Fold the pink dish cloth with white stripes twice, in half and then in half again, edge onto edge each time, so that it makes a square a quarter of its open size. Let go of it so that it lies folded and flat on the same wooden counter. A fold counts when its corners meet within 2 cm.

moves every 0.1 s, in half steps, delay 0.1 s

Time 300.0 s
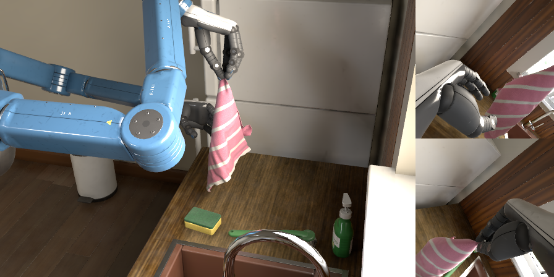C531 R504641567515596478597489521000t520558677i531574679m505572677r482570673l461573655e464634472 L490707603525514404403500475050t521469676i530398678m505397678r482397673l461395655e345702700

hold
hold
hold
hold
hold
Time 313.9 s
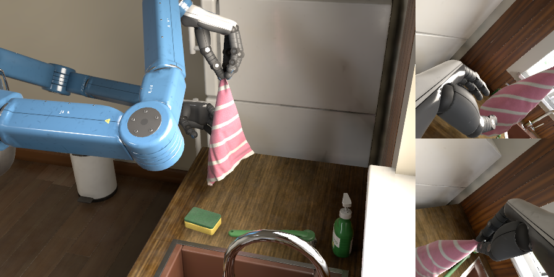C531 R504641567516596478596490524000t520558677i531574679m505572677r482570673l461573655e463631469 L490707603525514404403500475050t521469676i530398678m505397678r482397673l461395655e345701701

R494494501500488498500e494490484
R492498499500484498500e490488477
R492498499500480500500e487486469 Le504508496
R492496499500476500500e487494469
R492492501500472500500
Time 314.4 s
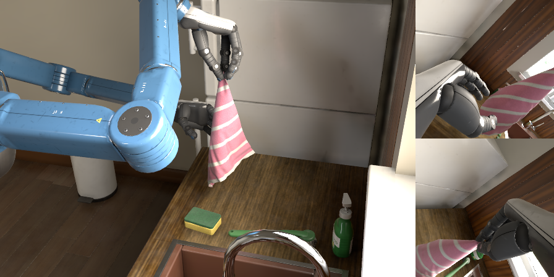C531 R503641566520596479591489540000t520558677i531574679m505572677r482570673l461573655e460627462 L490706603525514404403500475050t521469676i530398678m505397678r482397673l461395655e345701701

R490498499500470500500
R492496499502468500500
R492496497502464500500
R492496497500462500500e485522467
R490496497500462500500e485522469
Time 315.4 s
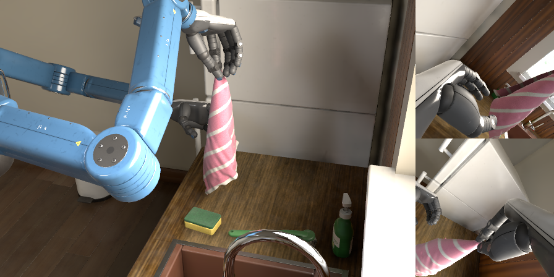C531 R500641566530595494546491588000t519558677i531574679m505572678r482570673l461573655e451633445 L490707603525514404403500475050t521469676i530398678m505397678r482397673l461395655e345701701

R492496497500462500500
R492496499500462500500
R492496499500462502500
R494496497500462502500
R494498497500464500500
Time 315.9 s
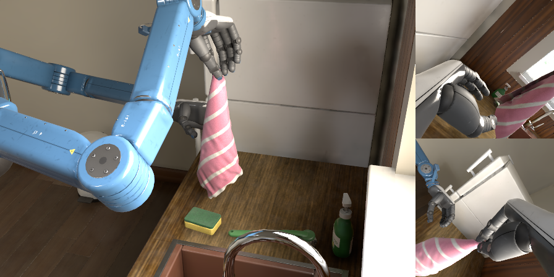C531 R499640566531595504512492599000t519558677i531574679m505572677r482570673l461573655e449635442 L490707603525514404403500475050t521469676i530398678m505397678r482397673l461395655e345701701

R494498497500464500500
R492496499500462500500
R494496499500462500500
R494498497500464500500e510506515
R494498499500464500500
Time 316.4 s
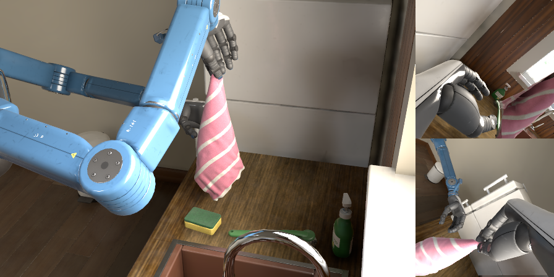C531 R498640565528595515477492597000t519558677i531574679m505572677r482570673l461573655e450638442 L490707603525514404403500475050t521469676i530398678m505397678r482397673l461395655e345701701

R492496499500462500500
R494498499498462500500
R494498499498464500500
R494498501498464500500
R494498499498464500500
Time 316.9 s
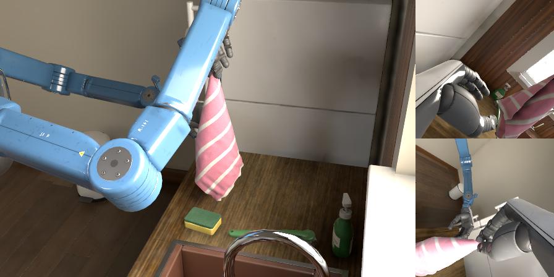C531 R497640565523594525444492583000t519558677i531574679m505572677r482570673l461573655e453640448 L490707603525514404403500475050t521469676i530398678m505397678r482397673l461395655e345701700

R494498499498466500500e522496538
R494498501498468500500
R494496501498472498500e520492536
R494496501498476498500
R494496501498480500500
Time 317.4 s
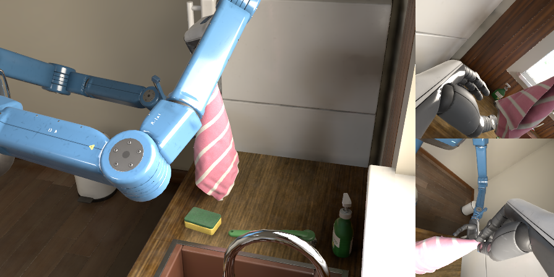C531 R496640565516594530423493563000t519558677i531574679m505572677r482570673l461573655e457639455 L490707603525514404403500475050t521469676i530398678m505397678r482397673l461395655e345701701

R494498501498482500500
R496498500498486500500
R496498500498490500500
R496496500498494498500
R494496501498496498500
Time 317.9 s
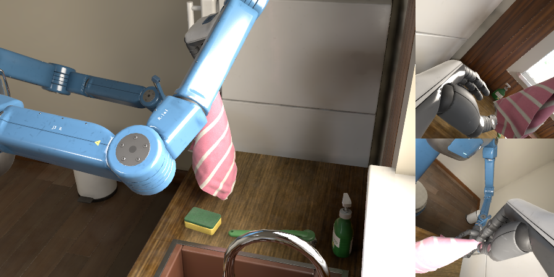C531 R496640565512594531416493554000t519558677i531574679m505572677r482570673l461573655e459639459 L490707603525514404403500475050t521469676i530398678m505397678r482397673l461395655e345701701

hold
hold
hold
hold
hold
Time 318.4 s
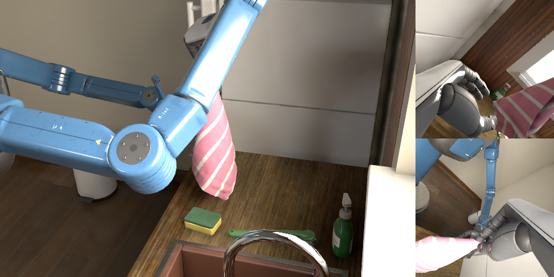C531 R495640565512594531415493553000t519558677i531574679m505572677r482570673l461573655e459639460 L490707603525514404403500475050t521469676i530398678m505397678r482397673l461395655e345701701

hold
hold
hold
hold
hold
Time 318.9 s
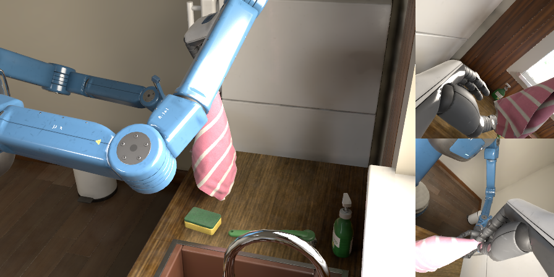C531 R495640565512594531415494553000t519558677i531574679m505572677r482570673l461573655e459639460 L490707603525514404403500475050t521469676i530398678m505397678r482397673l461395655e345701701

hold
hold
hold
hold
hold
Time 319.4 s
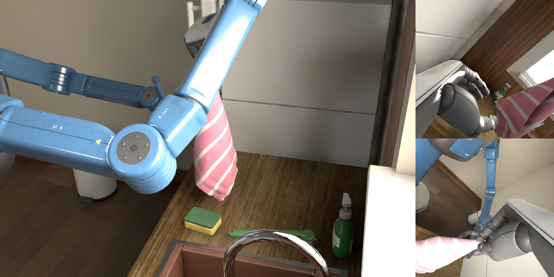C531 R495640565512594531415494553000t519558677i531574679m505572677r482570673l461573655e459639460 L490707603525514404403500475050t521469676i530398678m505397678r482397673l461395655e345701701

hold
hold
hold
hold
hold
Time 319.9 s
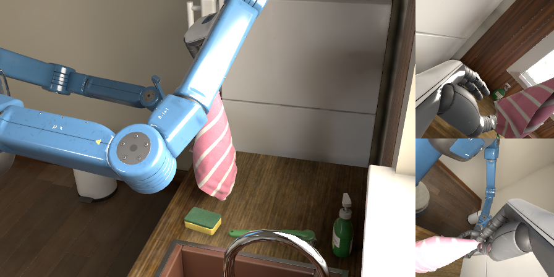C531 R495640565512594531415493553000t519558677i531574679m505572677r482570673l461573655e459639460 L490707603525514404403500475050t521469676i530398678m505397678r482397673l461395655e345701701

hold
hold
hold
hold
hold
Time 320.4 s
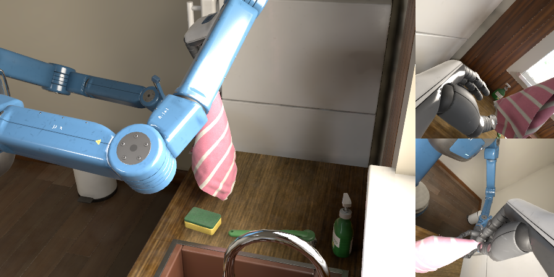C531 R495640565512594531415493553000t519558677i531574679m505572677r482570673l461573655e459639460 L490707603525514404403500475050t521469676i530398678m505397678r482397673l461395655e345701701

hold
hold
hold
hold
hold
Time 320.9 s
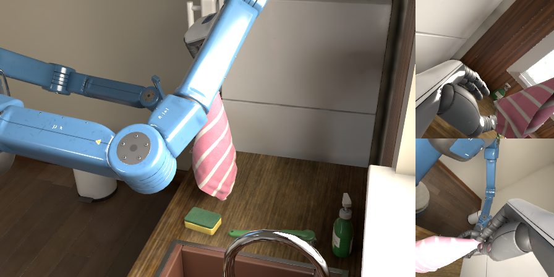C531 R495640565512594531415493553000t519558677i531574679m505572677r482570673l461573655e459639460 L490707603525514404403500475050t521469676i530398678m505397678r482397673l461395655e345701701

hold
hold
hold
hold
hold
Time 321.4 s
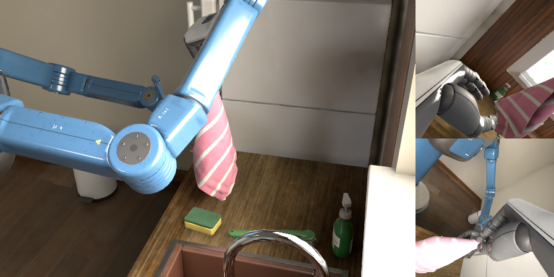C531 R495640565512594531415493553000t519558677i531574679m505572677r482570673l461573655e459639460 L490707603525514404403500475050t521469676i530398678m505397678r482397673l461395655e345701701

hold
hold
hold
hold
hold
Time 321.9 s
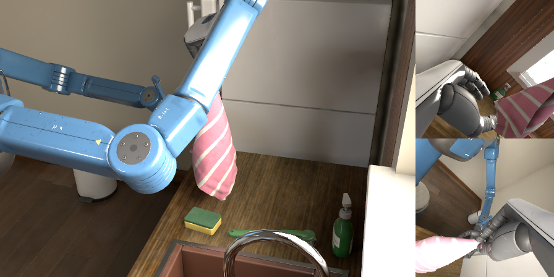C531 R495640565512594531415493553000t519558677i531574679m505572677r482570673l461573655e459639460 L490707603525514404403500475050t521469676i530398678m505397678r482397673l461395655e345701701

hold
hold
hold
hold
hold
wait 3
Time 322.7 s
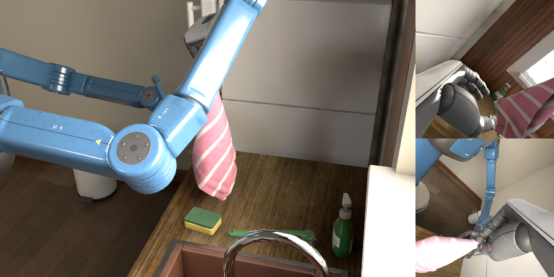C531 R495640565512594531415494553000t519558677i531574679m505572677r482570673l461573655e459639460 L490707603525514404403500475050t521469676i530398678m505397678r482397673l461395655e345701701

hold
hold
hold
hold
hold
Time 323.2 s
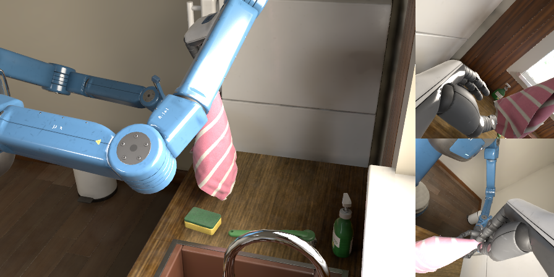C531 R495640565512594531415494553000t519558677i531574679m505572677r482570673l461573655e459639460 L490707603525514404403500475050t521469676i530398678m505397678r482397673l461395655e345701701

hold
hold
hold
hold
hold
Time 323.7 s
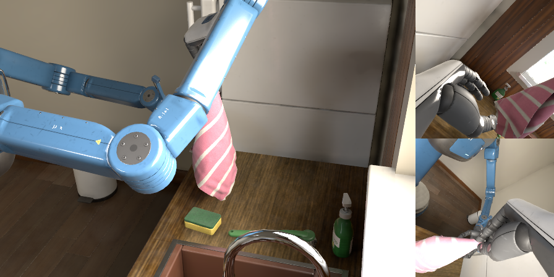C531 R495640565512594531415494553000t519558677i531574679m505572677r482570673l461573655e459639460 L490707603525514404403500475050t521469676i530398678m505397678r482397673l461395655e345701701

hold
hold
hold
hold
hold
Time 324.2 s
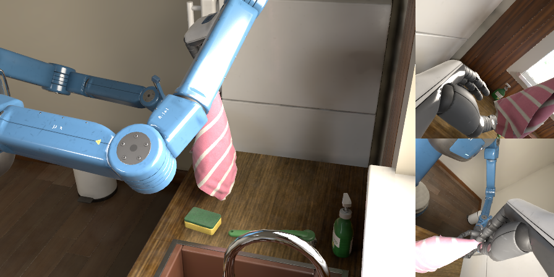C531 R495640565512594531415494553000t519558677i531573679m505572677r482570673l461573655e459639460 L490707603525514404403500475050t521469676i530398678m505397678r482397673l461395655e345701701

hold
hold
hold
hold
hold
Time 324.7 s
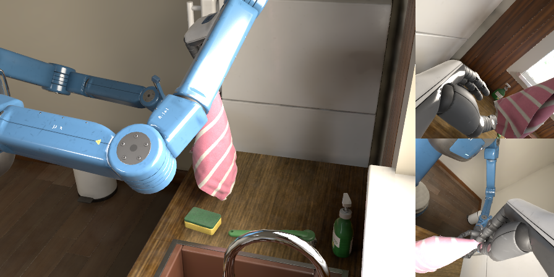C531 R495640565512594531415494553000t519558677i531573679m505572677r482570673l461573655e459639460 L490707603525514404403500475050t521469676i530398678m505397678r482397673l461395655e345701701

hold
hold
hold
hold
hold
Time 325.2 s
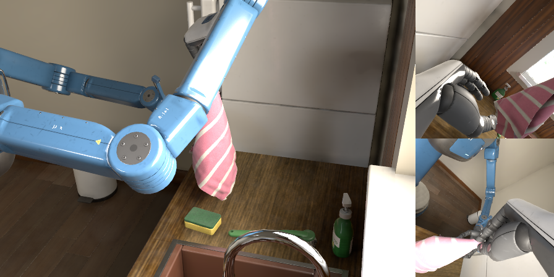C531 R495640565512594531415494553000t519558677i531573679m505572677r482570673l461573655e459639460 L490707603525514404403500475050t521469676i530398678m505397678r482397673l461395655e345701701

hold
hold
hold
hold
hold
